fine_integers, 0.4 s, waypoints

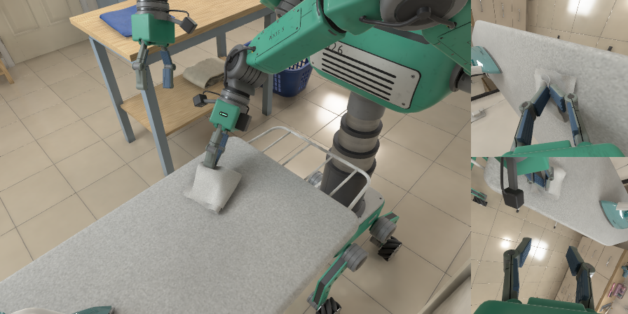R 547 -202 1055, 35 32 -88, 87 24 43, 62. L 525 -54 918, 64 18 -75, -63 -43 -64, 3. Camera 782 378 1413, -43 -57 -69, -78 63 -4
54662,-20244,105532,17324,23963,7231,6169,52499,-5419,91767,-21948,12760,-6775,259

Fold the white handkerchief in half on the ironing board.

54752,-20449,105832,17321,23940,7213,6168,51318,-5953,90592,-19989,15075,-5873,55
